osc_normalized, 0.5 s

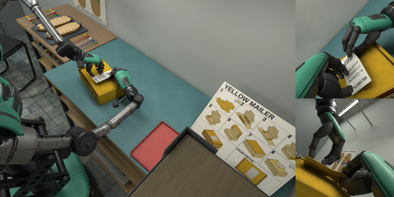R 542 96 102, -4 88 -47, -1 47 88, 0, tips 14 42 123, 21 53 125, 4 52 125, -12 47 122, -28 49 109. L 465 131 113, 5 0 -100, -100 -7 -5, 23, tips 15 -28 124, 21 -65 125, 4 -66 125, -12 -66 121, -28 -68 109. Base. Camera 242 -609 826, 40 50 -76, 84 -53 10

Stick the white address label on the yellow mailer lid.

[0.000, 0.000, 0.000, 0.000, 0.000, 0.000, 1.00, 0.000, 0.000, 0.000, 0.000, 0.000, 0.000, 0.000, 0.000, 0.000, 0.000, 0.000, 0.000, 0.000, 0.000, 0.000, 0.009, -0.102, -0.140, 0.000, 0.000, 0.000, 0.53, 0.000, 0.000, 0.000, 0.000, 0.000, 0.000, 0.000, 0.000, 0.000, 0.000, 0.000, 0.000, 0.000, 0.000, 0.000, 0.000, 0.000, 0.000]
